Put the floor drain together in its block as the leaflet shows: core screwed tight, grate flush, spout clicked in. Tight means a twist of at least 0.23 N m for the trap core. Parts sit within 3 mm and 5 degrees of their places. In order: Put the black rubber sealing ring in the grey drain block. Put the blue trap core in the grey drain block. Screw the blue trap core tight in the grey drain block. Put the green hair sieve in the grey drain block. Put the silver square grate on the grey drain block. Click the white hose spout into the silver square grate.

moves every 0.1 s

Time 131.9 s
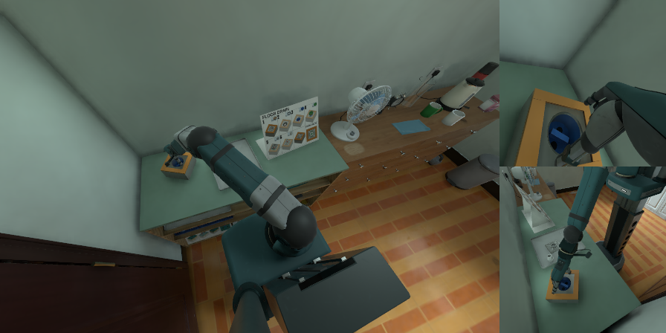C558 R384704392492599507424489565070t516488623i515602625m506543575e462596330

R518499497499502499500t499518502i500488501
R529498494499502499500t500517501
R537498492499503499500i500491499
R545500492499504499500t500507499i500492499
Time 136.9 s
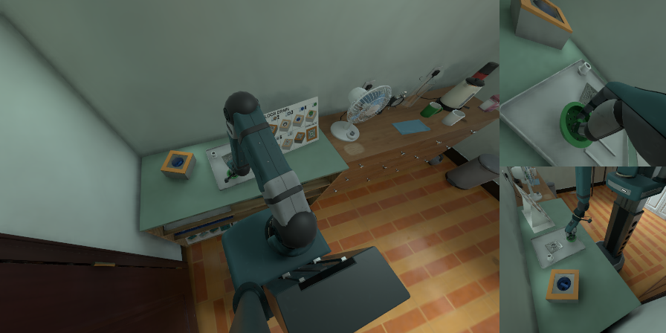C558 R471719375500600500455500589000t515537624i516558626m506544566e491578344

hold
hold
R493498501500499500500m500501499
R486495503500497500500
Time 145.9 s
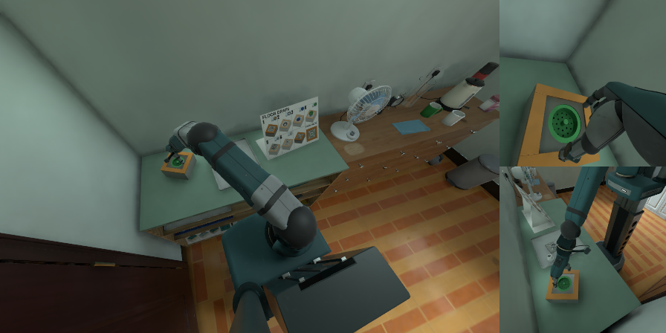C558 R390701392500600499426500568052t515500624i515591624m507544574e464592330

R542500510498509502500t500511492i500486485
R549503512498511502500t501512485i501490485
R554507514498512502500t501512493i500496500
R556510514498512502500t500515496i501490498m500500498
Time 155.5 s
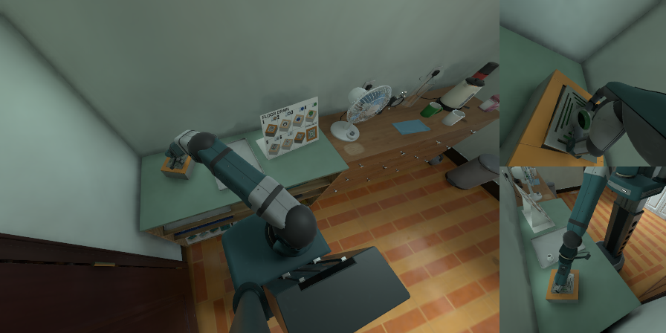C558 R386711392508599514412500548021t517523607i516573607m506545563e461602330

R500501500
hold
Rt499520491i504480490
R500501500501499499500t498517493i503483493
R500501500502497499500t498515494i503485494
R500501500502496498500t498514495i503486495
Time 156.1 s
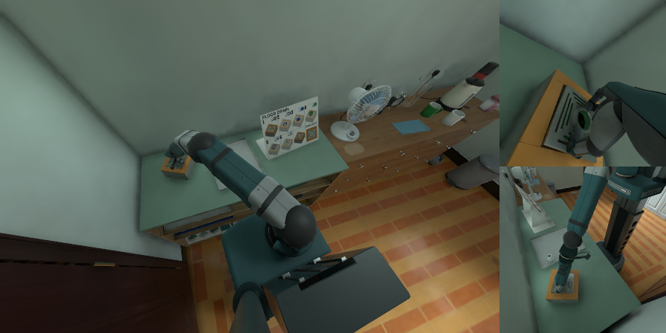C558 R386711392508598516411500545022t517522607i517573607m506545563e461602330

R500501500502496498500t498512495i502487495
R500501500502496498500i502488495
R500500500503495498500t499511496i501489496
R500500500502496498500
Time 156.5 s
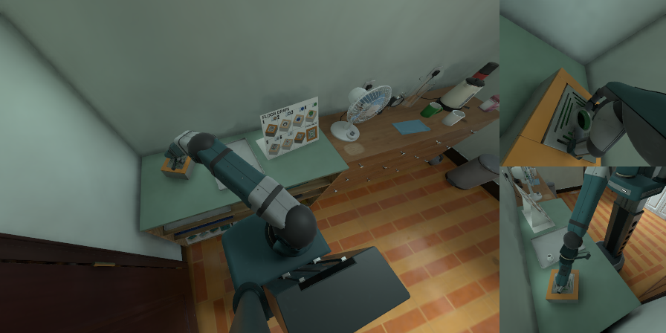C558 R386711392510598519409501541022t516522607i517573607m506545563e461603330

R500501499502497499500
R499502498t499510496i502490496
R498503497501498500500
R497504496i502490497
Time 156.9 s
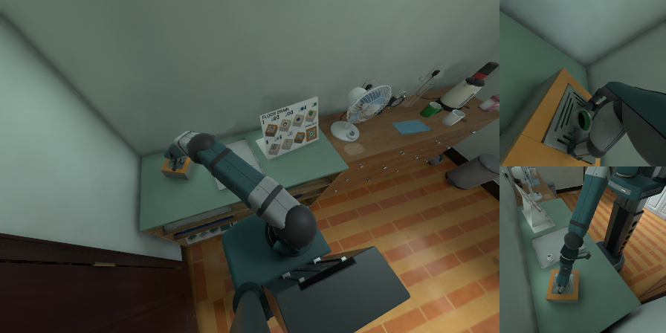C558 R385712392509597522407500538022t515522606i517573607m506545563e460603330

R497505496
R497505497
hold
hold
R499502499500499499500
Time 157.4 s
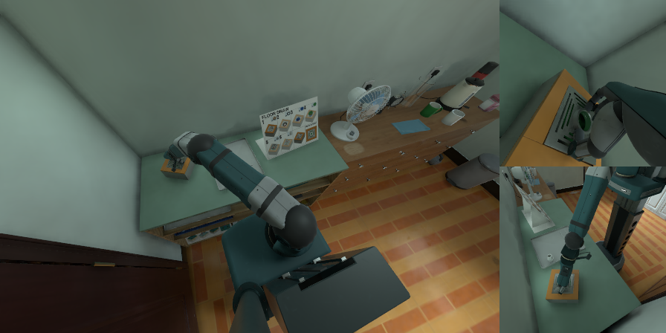C558 R385712392509597522407500538022t514521606i517572606m506545563e460603330

R499500499500499498500
R497500498500498499500
R497501497
R495503496t502511497i501492498
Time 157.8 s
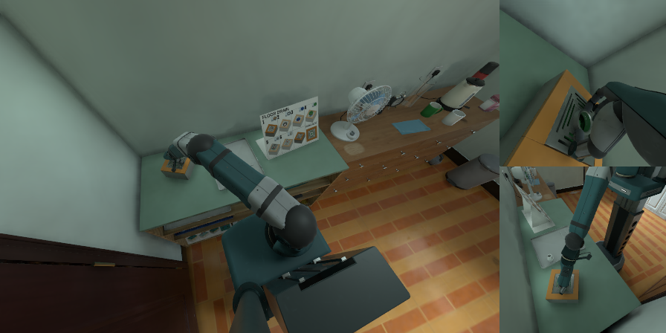C558 R384712391510597522407501536022t514521607i517572607m506545563e460603329

R494503496501499500500
hold
hold
hold
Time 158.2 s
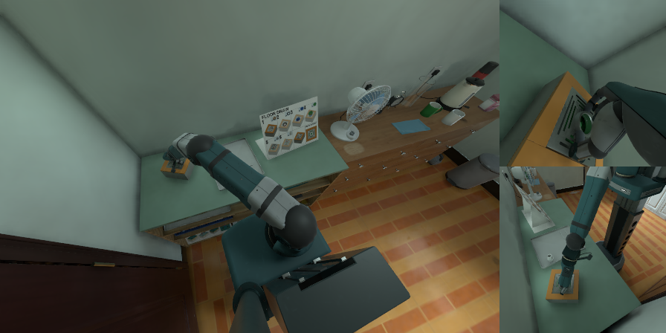C558 R383712390509597523407500536023t513520607i517571607m506545563e459604329

R499500500500500500500
Rt505512496i501494498
Rt505513496
hold
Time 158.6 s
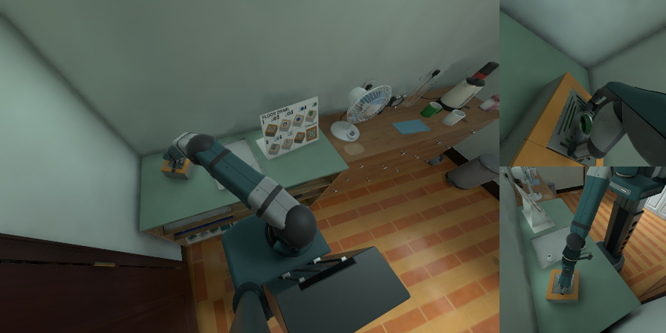C558 R384712390509597523407500536023t515520607i517571607m506545563e459603329

R499499500
hold
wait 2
R500499500
hold
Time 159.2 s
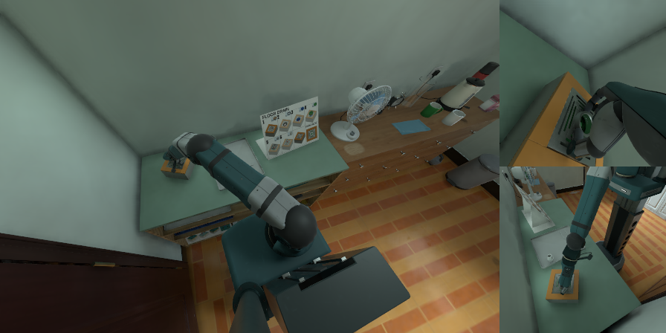C558 R384712390509597523407500536022t516521607i517572607m506545563e460603329

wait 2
R499500500t502509497i501494498
Rt500504499i500498499
Rt500499500i500501500
Rt499497500i500503500
Rt498495500i499506500
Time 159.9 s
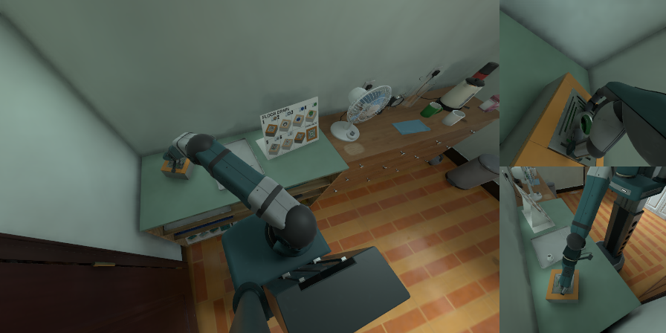C558 R384712390509597523407500536025t516520607i517573607m506545563e460603329

Rt499492503i499509503m500499505
Ri498508504m500500506
Rt501497502i499507504m500500506
Rt501499501m500500506
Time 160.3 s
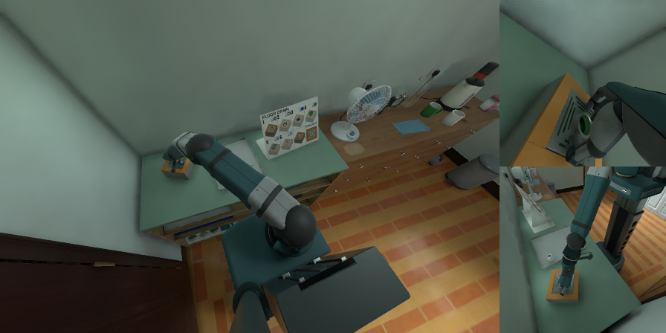C558 R384711390509597523407500536034t515513609i515580610m506544569e460602329

R499501500499501500500i499504502m500499505
R498498500498502500500
R498494502496505501500m500500502
R500490503495507502500t500500499i500501500
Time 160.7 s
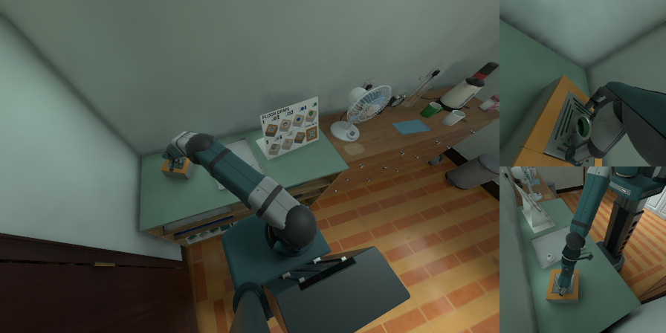C558 R384710390508598519409500540036t516513610i515584612m506544574e460602329

R503487503493510503500i501497498
R504486503492512504500i501496498
R504487503492512504500
R503488502493512504500
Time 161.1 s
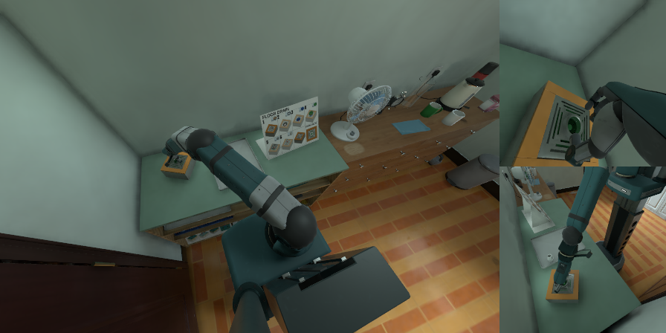C558 R385705391506599509415500553034t516513609i515581610m506544574e461598329

R502490501494510504500
R501491502496508504500
R502495501497506503500
R502497501498504501500
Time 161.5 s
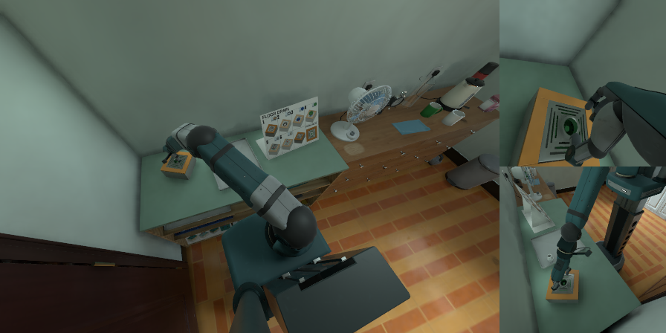C558 R385701391501600501423500564034t516513609i515580610m506544574e462595329

R501498500499502500500
hold
hold
R500499500500500500500
hold
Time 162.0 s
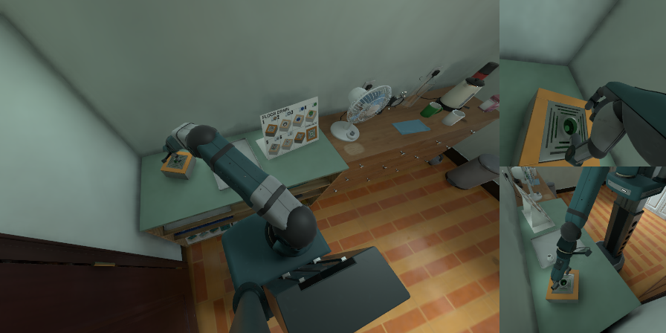C558 R385701391501600500424500565034t516513609i515580610m506544574e463594330

R500500500
Rt500500501i500501502
Rt501497507i499506508
Rt502489513i499515514
Rt499480513i500519512
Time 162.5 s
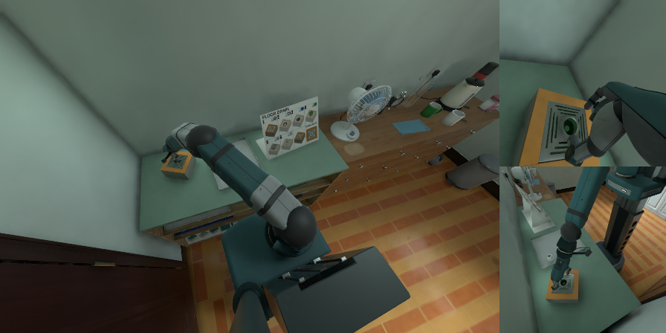C558 R385701391501600500424500565041t517510616i514588619m506544574e463594329

Rt498479507i501514506
Rt500486502i501510500
Rt501494500
Rt500497500
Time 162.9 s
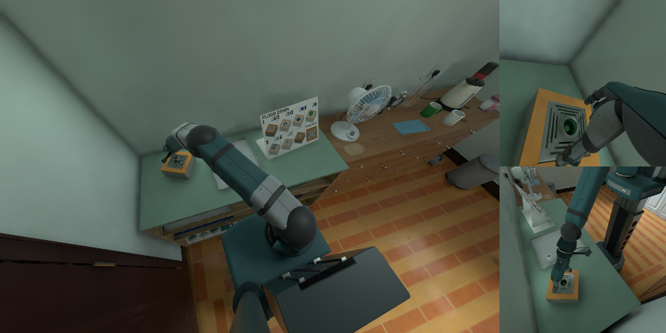C558 R385701391501600500424500565070t516490623i515605624m506544574e463594329

hold
hold
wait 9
R507498503500502500500t500504501i500492502
R516496507500503500500t500511501i500482502
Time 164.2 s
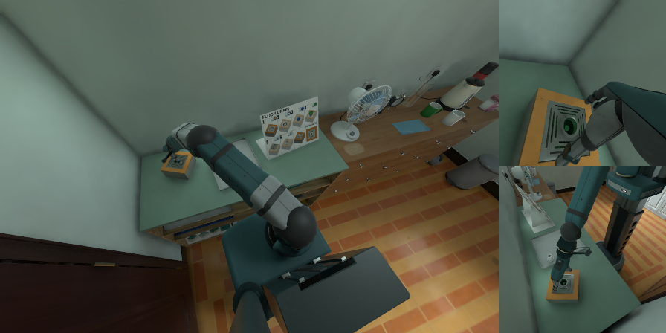C558 R385701391501600500424500565072t515488623i515605624m506544574e463594330

R527497512500504500500
R535500516500506500500t500513500i500488500
R543504519500507500500t500512500i500490500
R548507520500508500500t500513500i500489500
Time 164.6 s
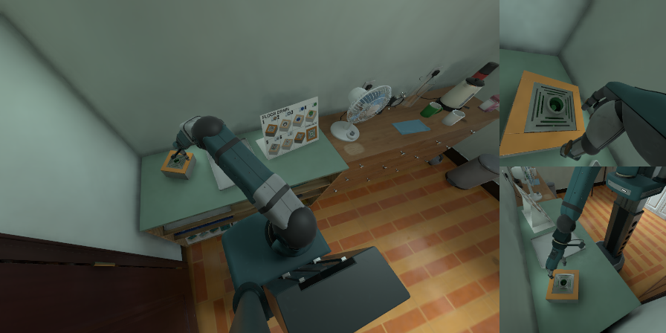C558 R397700396500600500429500570049t515502624i515587625m506544574e469588333

R551509521500508500500t500513500i500495500
R551511522500509500500t500510500i500495500
R548513522500509500500t500503500
R545514522500508500500t500502500
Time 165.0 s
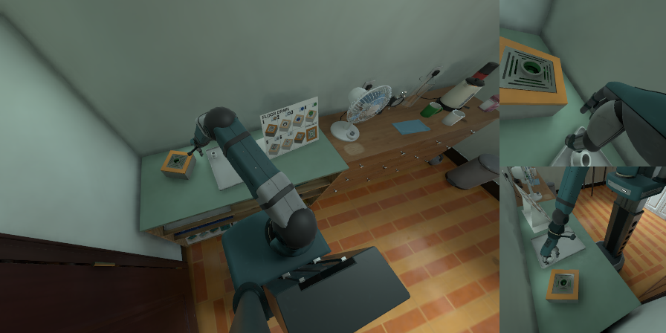C558 R420705406499600500440500580030t515516624i515578626m506544574e476586339

R542515520500507499500t500502500i500496500
R537517517500506499500t501510499i501489498m500500498
R524517511500504500500t500501500i500500499m500500501
R512516506500502500500i500503500m500500501
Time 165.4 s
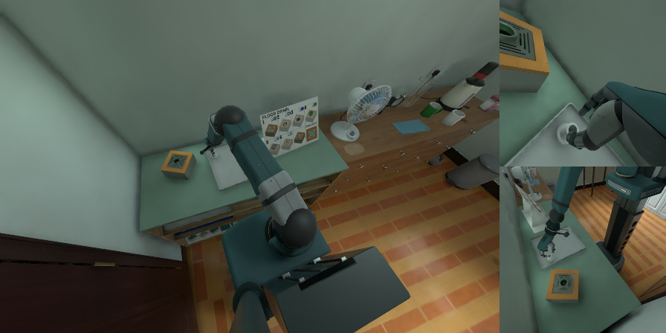C558 R434712412500600500447500585021t516521624i516570624m506544573e482590344

R505509502
R502504500
hold
hold
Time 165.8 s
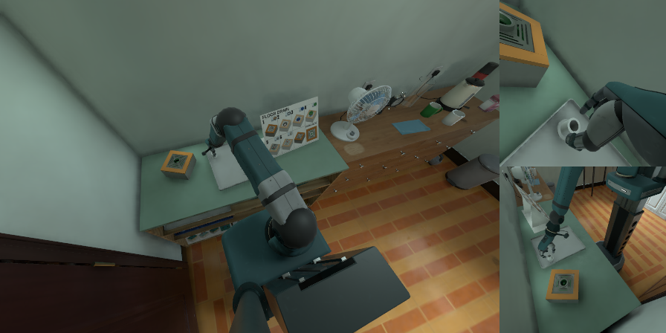C558 R436715413500600500447500585027t515518624i515576625m506544574e482592345

R501504501
R502508501
R502513501
R501515501500500500500
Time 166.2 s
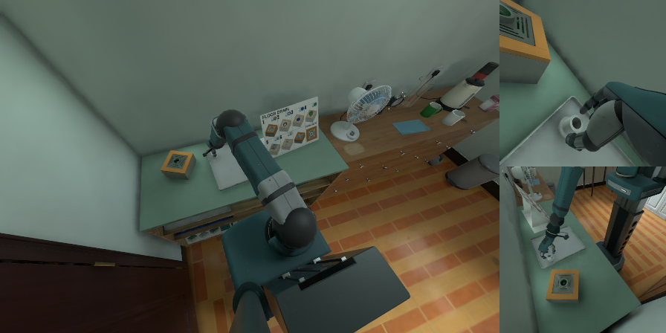C558 R436718413500600500447500585027t515517624i515576625m506544574e482594346

R501514500
R501510499
R501505499
hold
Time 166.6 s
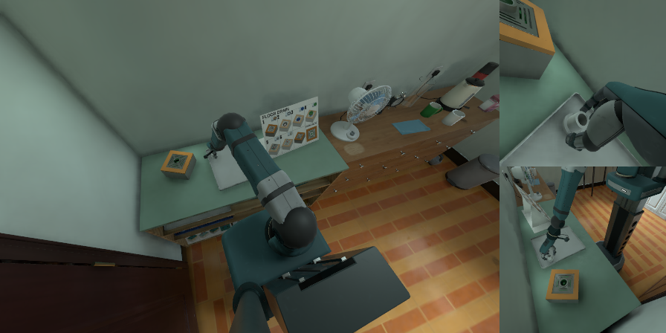C558 R437722413500600500447500585027t515517624i515576625m506544574e482598347

hold
Rt500505500i500495500
R500500500
Rt500505500
Rt500504500i500495500
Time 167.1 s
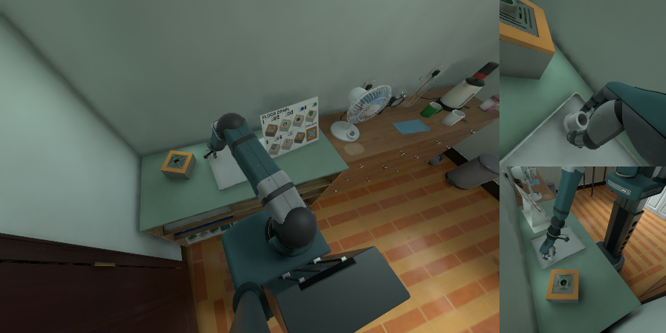C558 R437722413500600500447500585021t515522624i516572625m506544574e482598347

Rt500504500i500495500
Rt500504500
Rt500504500i500495500
Rt500504500i500495500
Rt500504499i500496499
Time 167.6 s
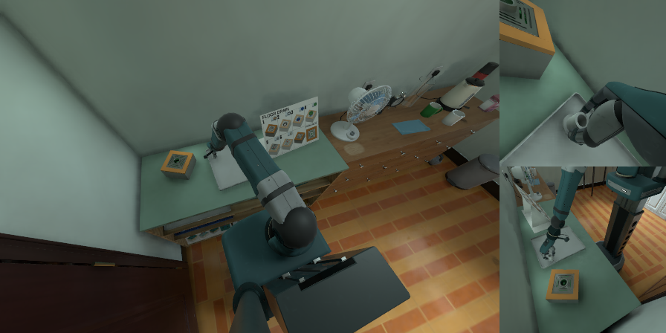C558 R437722413500600500447500585014t515526625i515567626m506544574e482598347

Rt501513496i502487496m500500497
Rt502523493i503478492
R500496500t502525492i504476491m500500497
R500491500t502525492i504475491m500500497
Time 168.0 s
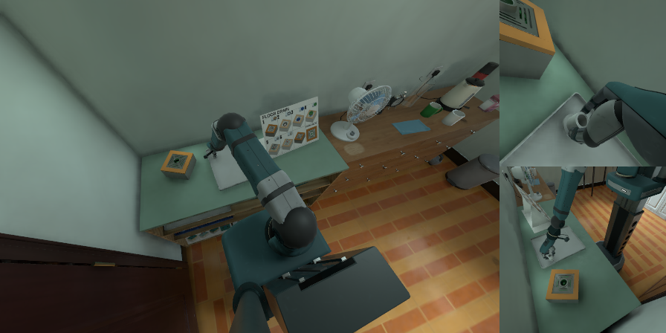C558 R437722413500600500447500585012t516528624i515565625m506544572e482597347

R500486500t502525491m500500497
R500484500i502475490m500500497
R500487499m500500497
R500490500
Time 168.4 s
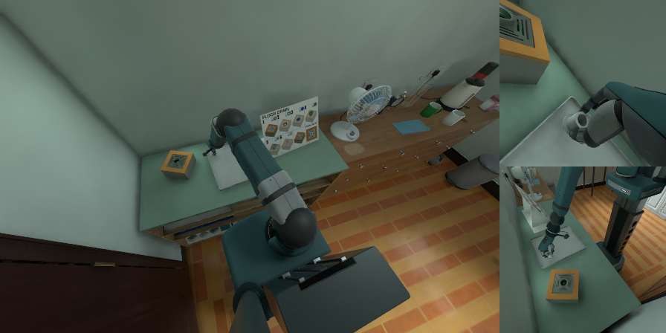C558 R437716413500600500447500585011t514528624i517565625m506544568e482593346

R500495500t504525491m500500497
hold
Rm500500497
hold
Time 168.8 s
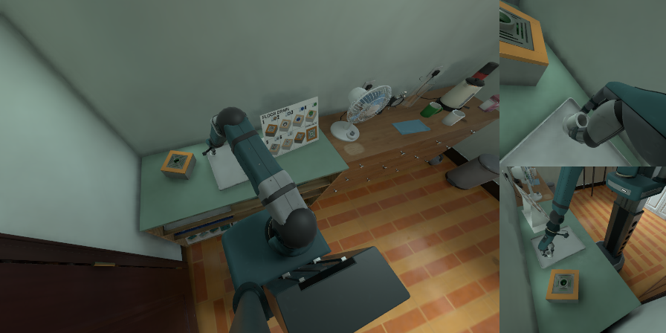C558 R437715413500600500447500585012t515528624i516565625m506544565e483591346

R499499500
R495495498m500501498
R490489496500498500500
R483481493500497500500
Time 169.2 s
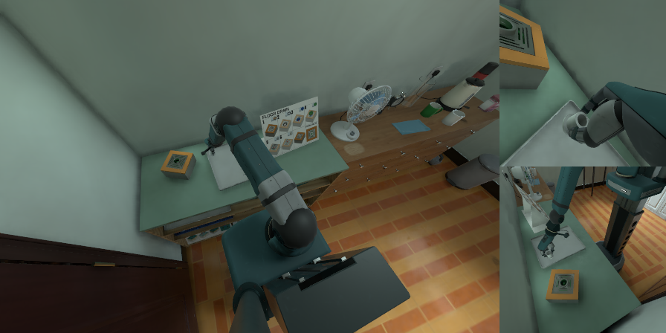C558 R435713412500600500447500585012t516528624i516565625m506544563e482590345

R475476490500496500500
R466474486500494500500
R458476482500492500500
R453478480500492500500
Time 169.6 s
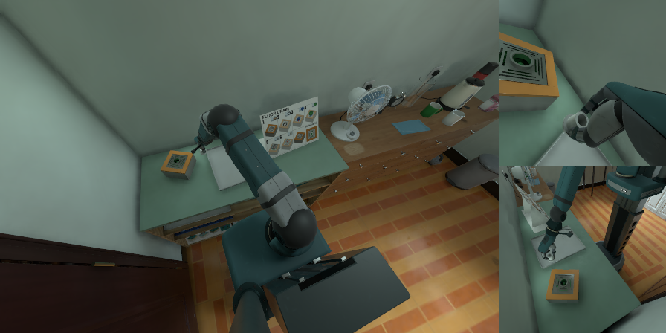C558 R421702407500600500439500579012t516528624i516565625m506545562e477584339

R451479480500492500500
R450481479500492500500
R450484479500492500500
R453488480500492500500
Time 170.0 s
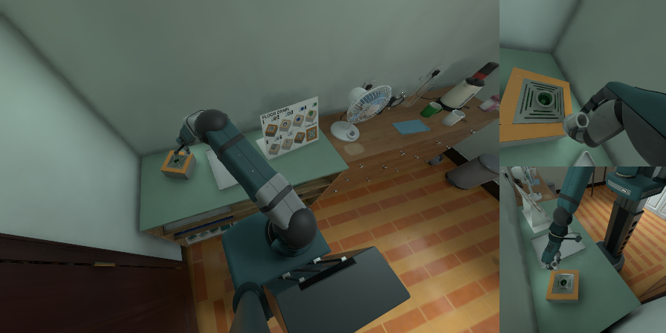C558 R403695399500600500431500573012t516528624i516565625m506545562e470584333

R457493481500493500500
R467499484500495500500
R477504488500497501500
R487509493500498501500
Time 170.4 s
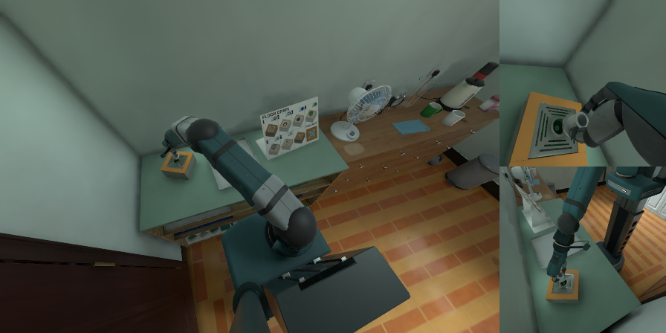C558 R387694392501600500425501566012t516528624i516565625m506545562e464589329

R495512497
R499508499
R500503500
hold
hold
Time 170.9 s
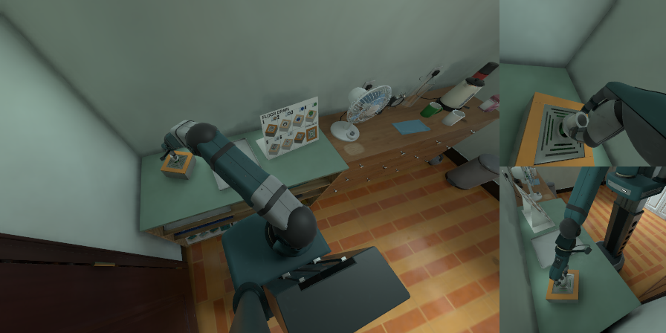C558 R385697391500600500424500565012t516528624i516565625m506545562e463592329

hold
R501502501
R501503501500500500500
R501503501
R500503500
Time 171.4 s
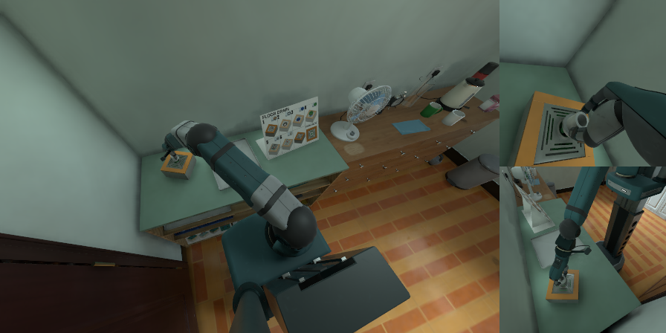C558 R385698392500600500424500565012t516528624i516565625m506545562e463593329

R500504500
R501505500
R501505500
R500505500
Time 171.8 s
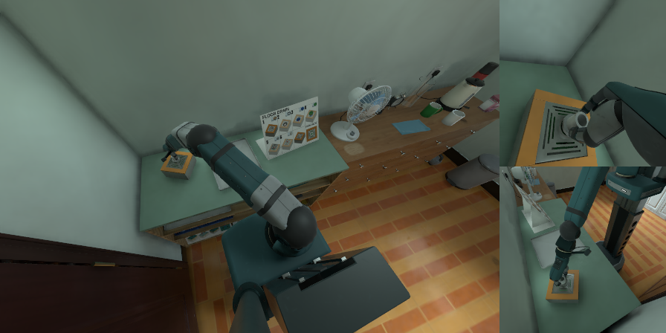C558 R385700392500600500424500565012t516528624i516565625m506545562e463594330

R500504500
R500504500
R500505500
R500505500
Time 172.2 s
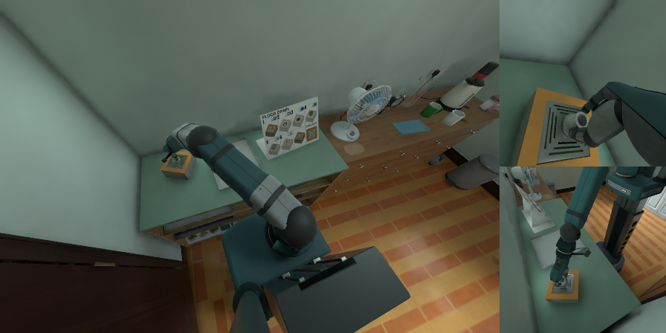C558 R385702392500600500424500565012t516528624i516565625m506545562e463596330

R501505500
R501505500
R500506500
R500500500
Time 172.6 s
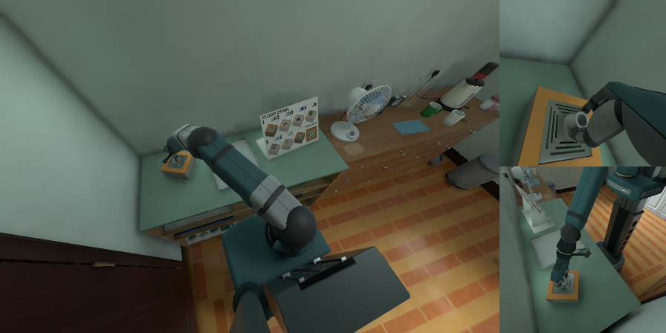C558 R385703392500600500424500565012t516528624i516565625m506545562e462597330

hold
hold
hold
hold
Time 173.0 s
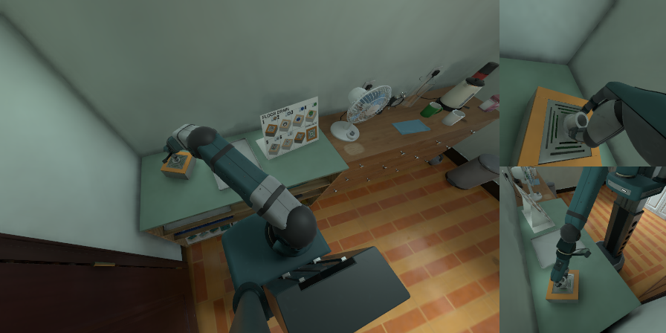C558 R385703392500600500424500565012t516528624i516565625m506545562e462596330

hold
hold
R500501500
R500502500
R500503500
R500500500
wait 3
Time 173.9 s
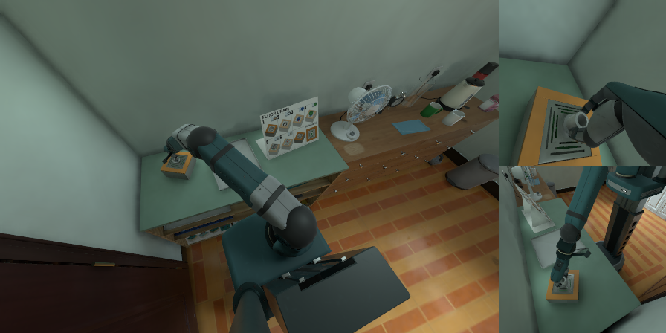C558 R385703391500600500424500565012t516528624i516565625m506545562e462596330

hold
hold
R500498500
R500496500500501500500
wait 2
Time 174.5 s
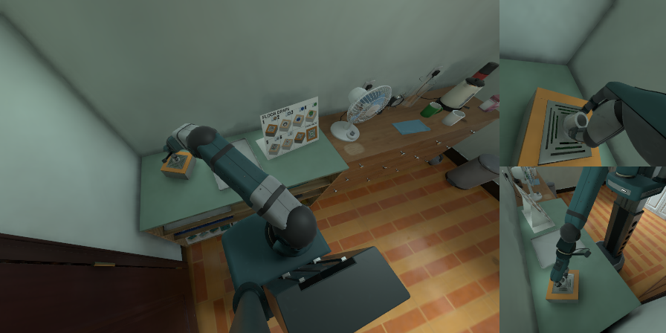C558 R385702391500600500425500566012t516527624i516565625m506545562e463596330

R501498500500500500500
hold
hold
hold
R500500500
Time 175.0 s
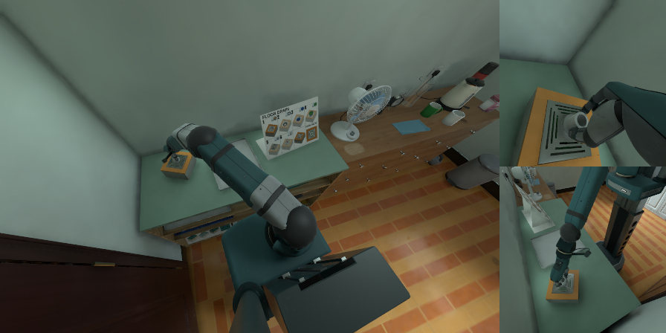C558 R385702391500600500425500566012t516527624i516565625m506545562e463595330

R500502500
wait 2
Rt503520494i502482494
Rt501507499i501494499
Rt500499500i500501500
R501500500t500497500i500503500
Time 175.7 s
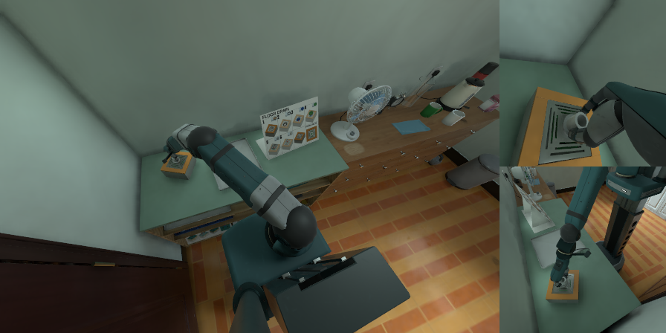C558 R385702391500600500424500566015t516526624i516566625m506545562e462596330

Rt500495500i500505500
Rt500485500i500515500m500499505
Rt500487500m500498507
Rt500492500i500509500m500499509
